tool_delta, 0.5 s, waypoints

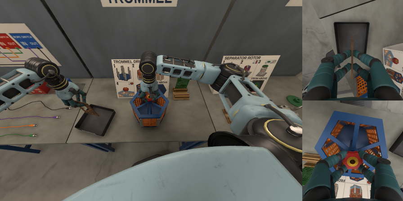R -9 462 332, 0 100 0, -99 0 -17, 22, tips 19 -19 130, 19 19 130, -19 18 130, -19 -17 130. L -379 455 289, 0 100 0, 26 0 97, 0, tips 19 6 131, 19 -8 130, -19 -8 130, -19 6 130. Base. Camera 696, 0 83 55, 100 0 0

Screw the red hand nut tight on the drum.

R501500499500500610486t499518493i500470485m500470484r500529484 L500500500500501499500t500486493i500524486m500523487r500479488 B500500500
